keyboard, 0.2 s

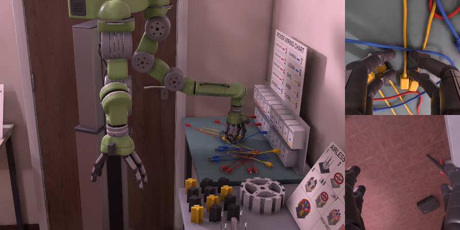R -153 654 1141, 0 100 0, 96 0 -29, 126, tips 18 -74 147, 18 74 147, -18 74 147, -18 -74 147. L 315 902 1978, 0 100 1, -82 0 -58, 19, tips 19 17 146, 18 -18 147, -18 -18 146, -18 18 147. Base. Camera 918, 0 37 93, 100 -1 0

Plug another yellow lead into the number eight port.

L> a3 w2 z2
